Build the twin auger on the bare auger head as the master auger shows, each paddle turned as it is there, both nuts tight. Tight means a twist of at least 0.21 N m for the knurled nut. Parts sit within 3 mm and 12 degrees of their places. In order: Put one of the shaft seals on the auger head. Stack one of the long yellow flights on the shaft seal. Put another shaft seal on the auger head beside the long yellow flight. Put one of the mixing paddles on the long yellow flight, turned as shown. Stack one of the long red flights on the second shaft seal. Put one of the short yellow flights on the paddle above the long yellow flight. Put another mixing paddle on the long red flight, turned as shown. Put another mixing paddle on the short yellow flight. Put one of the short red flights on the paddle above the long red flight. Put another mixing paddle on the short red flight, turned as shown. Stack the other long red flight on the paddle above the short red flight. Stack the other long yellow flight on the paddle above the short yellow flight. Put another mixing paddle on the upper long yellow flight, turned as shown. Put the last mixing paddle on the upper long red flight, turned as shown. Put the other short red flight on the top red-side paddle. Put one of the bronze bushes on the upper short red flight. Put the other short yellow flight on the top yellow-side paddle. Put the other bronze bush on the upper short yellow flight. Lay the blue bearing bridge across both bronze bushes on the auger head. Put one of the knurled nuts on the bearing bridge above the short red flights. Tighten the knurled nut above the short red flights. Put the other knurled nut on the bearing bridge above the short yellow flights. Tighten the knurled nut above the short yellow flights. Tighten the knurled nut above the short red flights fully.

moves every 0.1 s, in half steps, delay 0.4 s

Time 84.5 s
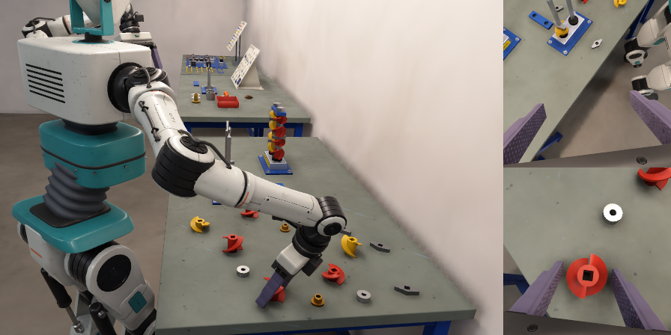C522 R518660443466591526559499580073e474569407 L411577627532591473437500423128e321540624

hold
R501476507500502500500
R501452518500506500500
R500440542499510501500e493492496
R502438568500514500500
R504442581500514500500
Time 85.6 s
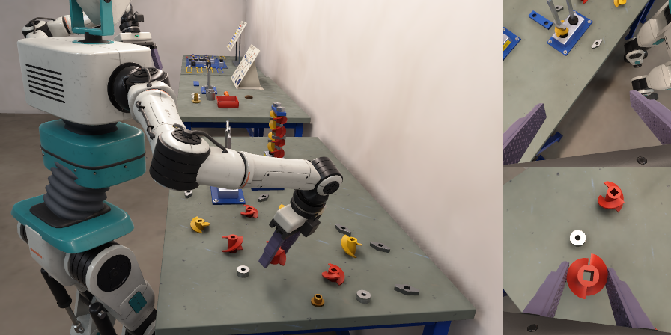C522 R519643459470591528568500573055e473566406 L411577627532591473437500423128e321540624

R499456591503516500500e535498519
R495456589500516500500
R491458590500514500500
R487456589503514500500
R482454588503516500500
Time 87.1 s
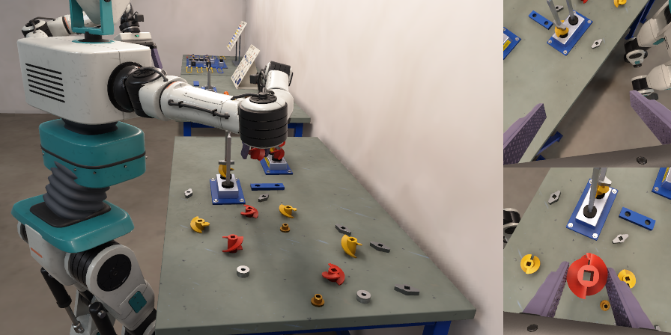C522 R507606532485591538593500537055e507554430 L411577627532591473437500423128e321540624

R461474586501516499500
R461484589501514501500
R465494587501514501500
R474502573503512500500
R484508552503508500500
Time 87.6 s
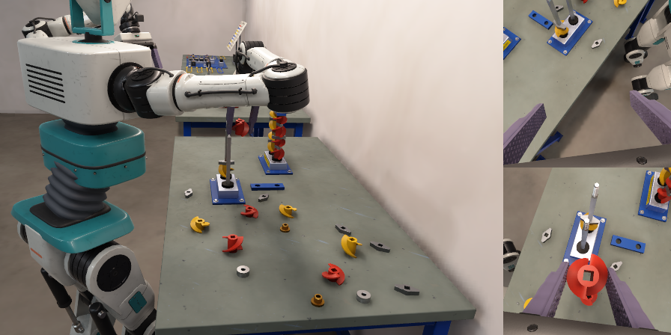C522 R495596556491591540597499523055e519543453 L411577627532591473437500423128e321540624

R494506525
R500502506500502500500
hold
R500500500
hold
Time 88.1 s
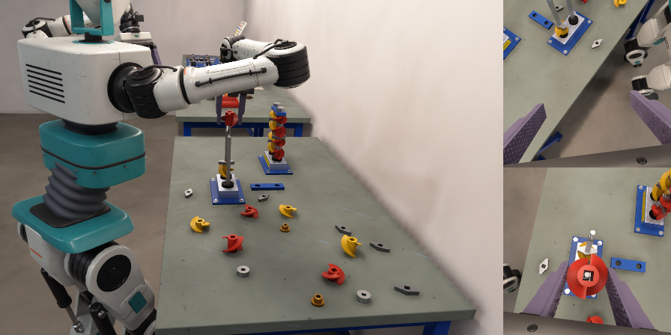C522 R487596575495591542599500513055e522535477 L411577627532591473437500423128e321540624

R503504500
R503508500
R501514499
R500518500
R500528500
R500536500
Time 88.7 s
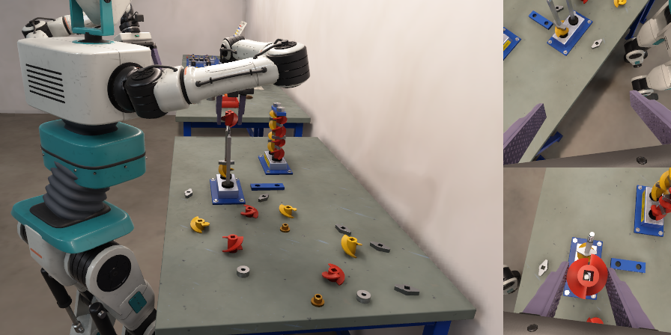C522 R488596575495591542599500512055e522535479 L411577627532591473437500423128e321540624

R500538500
R500540500e503510500
R500556500e504516501
R500574500e506528506
R500584500e504532513
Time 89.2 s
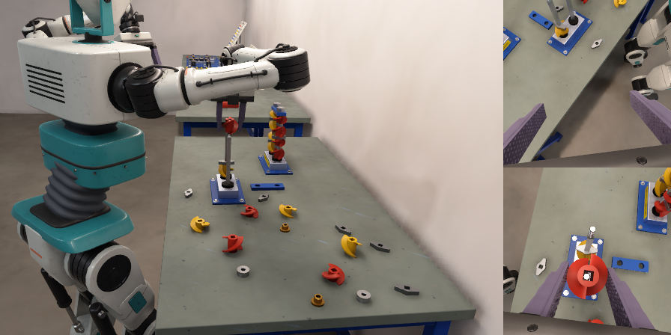C522 R488603575495591541599500512055e522538479 L411577627532591473437500423128e321540624

R500584500e504534513
R501584501e504534513
R501584501503500500500
R500584500
R500580500
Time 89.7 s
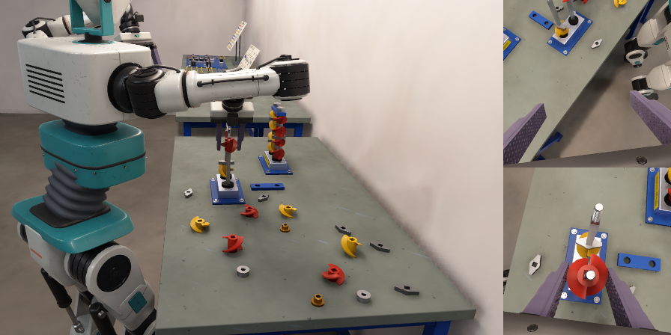C522 R488620575495591541599500512055e523544481 L411577627532591473437500423128e321540624

R500556500
R500528500500500500512
hold
R500502500
hold
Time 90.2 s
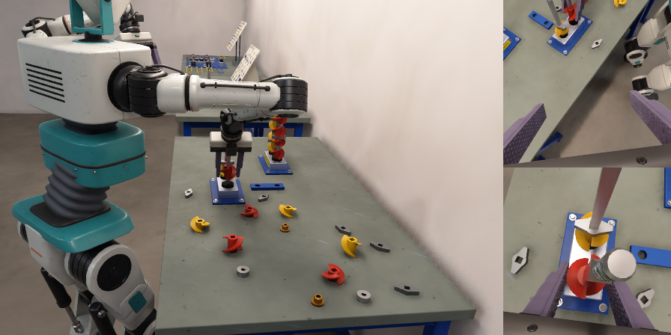C522 R488644575495591542599500513055e524555485 L411577627532591473437500423128e321540624

hold
hold
hold
hold
R504496476500502500500
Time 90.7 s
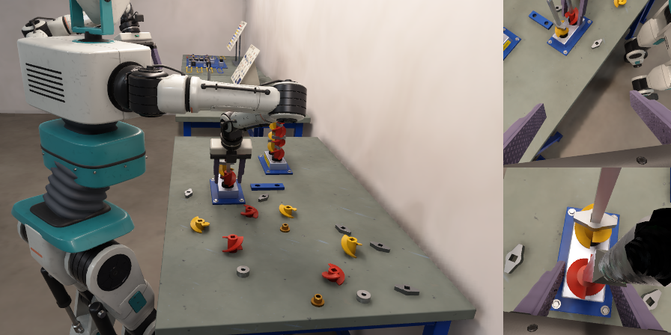C522 R488648575495591542599500513067e524557486 L411577627532591473437500423128e321540624

R510490451500504500500e503488449
R527488434500514500500
R547486428500526500505
R567488437500532500500
R580490450500532500500
R588492461500530500500
R592492468500530500500e489492457
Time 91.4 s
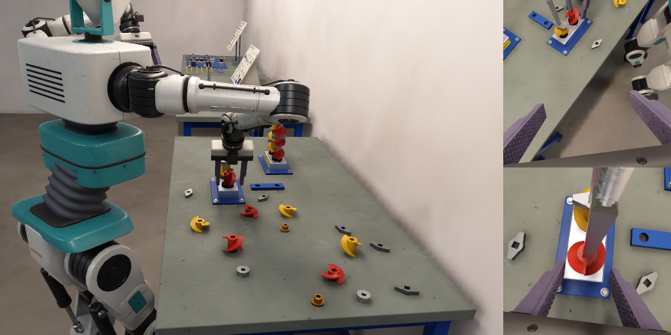C522 R491646566497591542600500507067e524556475 L411577627532591473437500423128e321540624

R594494472499532501500e492490469
R595496474499532499500
R595506474499532499500
R588514475500530500500
R562526484500522500500
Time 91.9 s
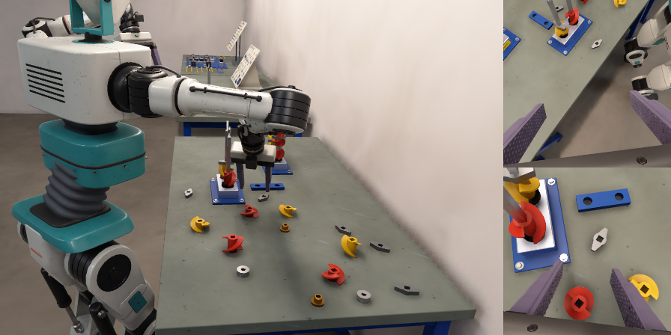C522 R513643552509590542597500477072e521555455 L411577627532591473437500423128e321540624

R533532490499514499500
R511522497499508499500
hold
hold
hold
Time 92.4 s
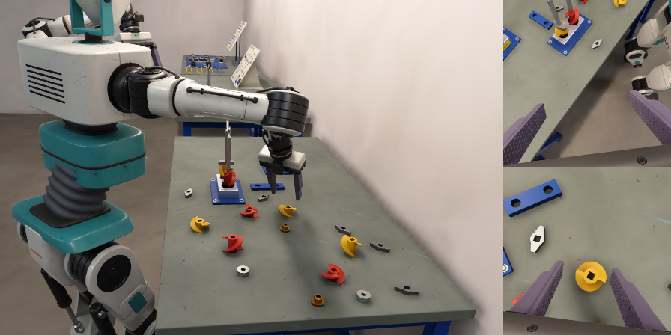C522 R536646546520591537588501452072e519556451 L411577627532591473437500423128e321540624

R500518500
R500536500
R500544500
R500544500e506506517
R500530500501500499500
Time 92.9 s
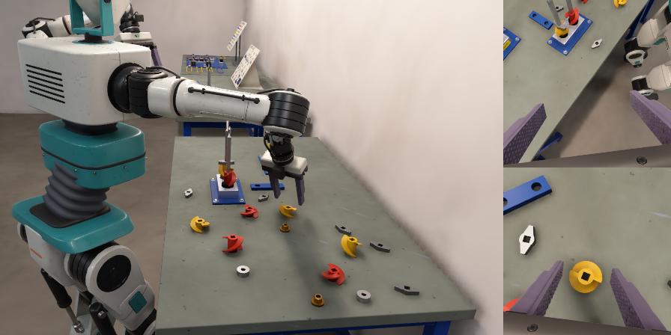C522 R538648546522591536586500449072e520556453 L411577627532591473437500423128e321540624

R500514500
hold
hold
R500500500500500500471
hold
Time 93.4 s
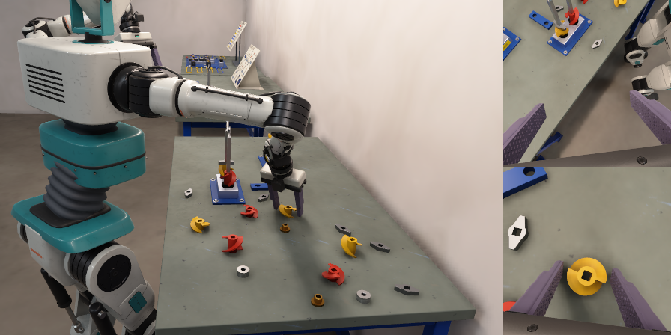C522 R538659546522591536586500449072e521559457 L411577627532591473437500423128e321540624

hold
hold
hold
hold
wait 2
R499474501500502500500
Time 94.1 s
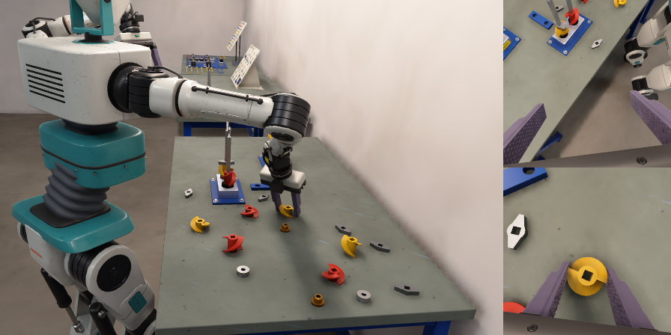C522 R538659546522591536586500449054e521559457 L411577627532591473437500423128e321540624

R496446504500506500500
R487426513500512500500
R480416520500516500500
R474414525499516501500
R470414527499516501500e505474523
R469414528500516500500e507470533
